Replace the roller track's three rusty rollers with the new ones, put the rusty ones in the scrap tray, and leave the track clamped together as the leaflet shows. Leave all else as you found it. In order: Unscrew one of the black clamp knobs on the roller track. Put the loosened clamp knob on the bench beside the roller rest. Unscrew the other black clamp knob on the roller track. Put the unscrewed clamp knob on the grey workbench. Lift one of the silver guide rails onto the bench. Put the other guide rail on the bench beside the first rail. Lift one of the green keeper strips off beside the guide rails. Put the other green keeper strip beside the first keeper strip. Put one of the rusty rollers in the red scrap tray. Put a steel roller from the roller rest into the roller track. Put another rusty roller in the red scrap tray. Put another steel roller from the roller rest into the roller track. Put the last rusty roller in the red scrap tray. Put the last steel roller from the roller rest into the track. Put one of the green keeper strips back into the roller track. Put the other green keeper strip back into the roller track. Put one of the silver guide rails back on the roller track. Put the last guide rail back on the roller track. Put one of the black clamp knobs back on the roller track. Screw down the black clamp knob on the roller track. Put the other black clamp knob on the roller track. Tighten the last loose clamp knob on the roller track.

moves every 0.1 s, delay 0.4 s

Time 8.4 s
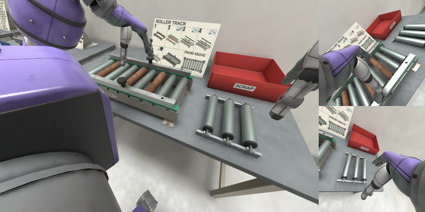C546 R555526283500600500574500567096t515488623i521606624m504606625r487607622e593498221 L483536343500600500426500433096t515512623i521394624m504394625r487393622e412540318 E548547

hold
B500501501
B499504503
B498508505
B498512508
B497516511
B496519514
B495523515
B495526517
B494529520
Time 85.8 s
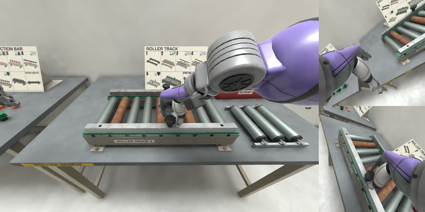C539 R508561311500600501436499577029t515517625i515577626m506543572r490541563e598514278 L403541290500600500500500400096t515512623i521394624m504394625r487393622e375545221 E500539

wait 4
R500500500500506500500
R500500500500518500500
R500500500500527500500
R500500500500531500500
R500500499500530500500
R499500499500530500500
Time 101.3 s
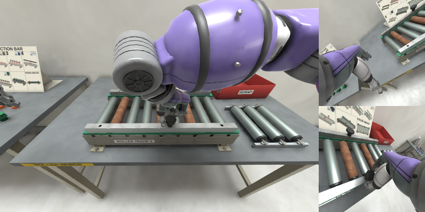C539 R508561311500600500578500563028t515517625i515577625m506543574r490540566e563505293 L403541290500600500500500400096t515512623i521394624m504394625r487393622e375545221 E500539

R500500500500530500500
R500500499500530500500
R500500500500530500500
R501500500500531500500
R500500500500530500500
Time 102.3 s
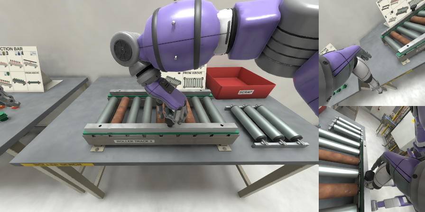C539 R508561311500600500588500453028t515517625i515577625m506543574r490540566e550503294 L403541290500600500500500400096t515512623i521394624m504394625r487393622e375545221 E500539

hold
hold
hold
hold
R500500499
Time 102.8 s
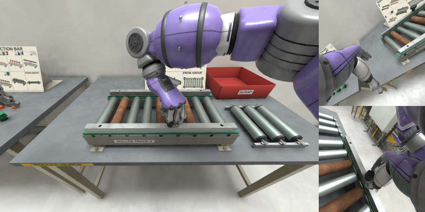C539 R508561311500600500563500422028t515517625i515577625m506543574r490540566e552505294 L403541290500600500500500400096t515512623i521394624m504394625r487393622e374545221 E500539

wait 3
Rt500506499i500496500
hold
Rt500505500i500496501
Rt500499500i500496500
Ri500495500
Rt500501500i500497500
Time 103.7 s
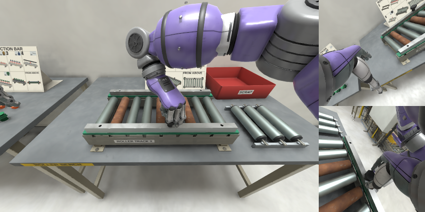C539 R508561311500600500563500423027t515518625i515576625m506543574r490540566e552504294 L403541290500600500500500400096t515512623i521394624m504394625r487393622e375545221 E500539

Rt501506499i501494499m500500499r500500499
Rt500511499i501490498m500500497r500500497
Rt501512498i502488497
Rm500500497r500500497
Rt501512497i502487497m500500497r500500497
Rm500500497
Rm500500497r500500497
hold
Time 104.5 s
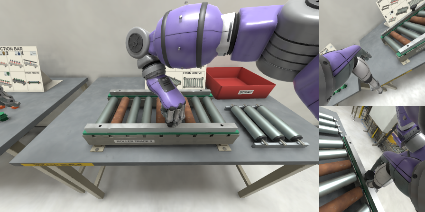C539 R508561311500600500563500423020t515522624i515571625m507543572r490540564e552504294 L403541290500600500500500400096t515512623i521394624m504394625r487393622e375545221 E500539

Rm500500497r500501497
hold
hold
Rm500501498r500501498
hold
hold
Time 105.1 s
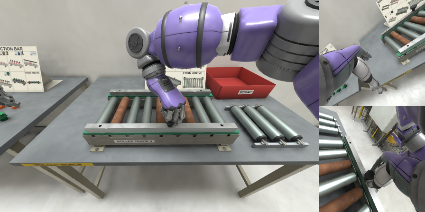C539 R508561311500600500563500423020t515522624i516571625m507543566r490541558e552505294 L403541290500600500500500400096t515512623i521394624m504394625r487393622e375545221 E500539

Rm500501498r499501499
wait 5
R500500501500493500500
R500500501500477500500
R500500500500465500500
R500500500500461500500
R500500500500460499500
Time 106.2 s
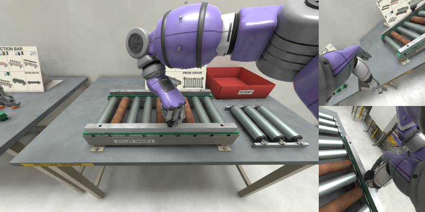C539 R508561311500600500564500424021t515522624i516571625m507545562r489543555e552505294 L403541290500600500500500400096t515512623i521394624m504394625r487393622e375545221 E500539

R500500500500461499500
R500500500500461500500
R500500500500461500500
R500500500500461500500
R500500500500461500500
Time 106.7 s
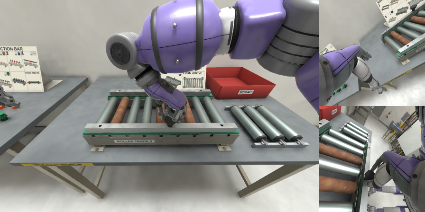C538 R510561311501600500598499480021t516522624i515571625m507545562r489543555e552502294 L404541291500600500501500400096t515512623i521394624m504394625r487393622e376545221 E500539

R500500500500461500500
R500500500500461500500
R500500500500462500500
R500500500500461500500
R500500500499461499500
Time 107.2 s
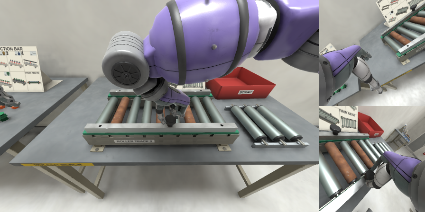C538 R510561311501600500585499552021t516523624i515571625m507545562r489543555e559500293 L404541291500600500501500400096t515512623i521394624m504394625r487393622e376545221 E500539

R500500500499460499500
R500500500500461500500
R500500500500461501500
R500500500500461500500
R500500500500461500500
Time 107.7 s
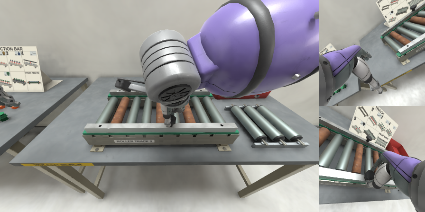C539 R509561311502600500528499596021t516523624i515571625m507545562r489543555e574501289 L403541290500600500500500400096t515512623i521394624m504394625r487393622e374545221 E500539

R500501500499462500500
R500500500500468500500
R500500500500483500500
R500500500500495500500
hold
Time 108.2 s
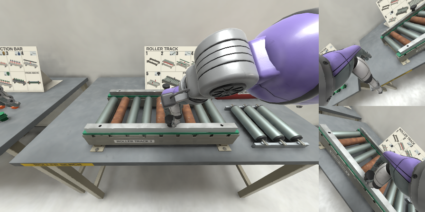C539 R508561311501600501456500590021t516523624i515571625m507545562r489543555e593510281 L403541290500600500500500400096t515512623i521394624m504394625r487393622e374545221 E500539

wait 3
R500499500
hold
R500498500t499511498
hold
R500500500
hold
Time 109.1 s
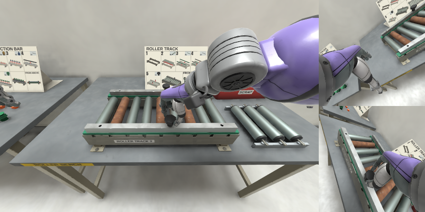C539 R509561311501600501437500578021t516522624i516571625m507545562r489543555e598513278 L403541290500600500500500400096t515512623i521394624m504394625r487393622e375545221 E500539

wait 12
R500500500
hold
hold
Rt500507499i500493499
Rt500501500i500499500
Rt500499500i500501500
Rt500498500i500501500
Rt500498500i500502500
Rt500497500i500503500
Rt500497500
Ri500502500m500499504r500499503
Ri500501500m500499506r501497506
Ri500501500r501497507
Rm500500506r501498506
Rm500500506r500500505
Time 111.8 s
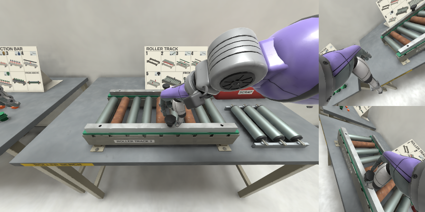C539 R508561311501600502437499578027t515518624i515575626m507545562r489543555e598513278 L403541290500600500500500400096t515512623i521394624m504394625r487393622e375545221 E500539

hold
hold
Rm500500501r500500501
hold
hold
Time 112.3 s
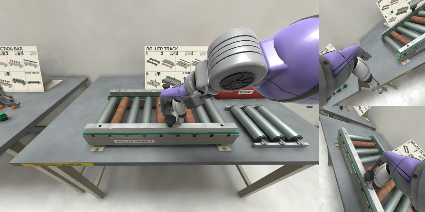C539 R509561311501600502437499578028t515517624i515576626m507544572r490540565e598513278 L403541290500600500500500400096t515512623i521394624m504394625r487393622e375545221 E500539

R500500500500506500500
R500500500500518500500
R499500499500527500500
R499500500500530500500
R499500500500531500500
R500500500500531500500
R500500500500530500500
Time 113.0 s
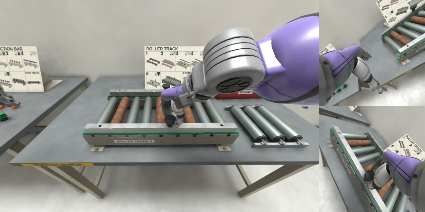C539 R509561311501600501452500588028t515517624i515576626m507544574r490540566e596512279 L403541290500600500500500400096t515512623i521394624m504394625r487393622e374545221 E500539

R500500500500530499500
R499500500500531499500
R499500500500531500500
R500500500500530500500
R500501500500530500500
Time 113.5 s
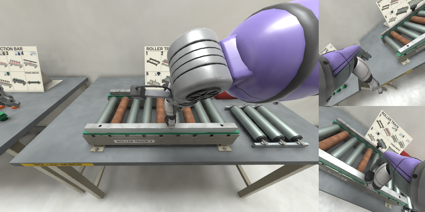C539 R509561311501600500507500600028t515517624i515576626m507544574r490540566e584507286 L403541290500600500500500400096t515512623i521394624m504394625r487393622e375545221 E500539

R500501500500531500500
R500500500500530499500
R500500500500529499500
R500500500500530500500
R500500500500530500500
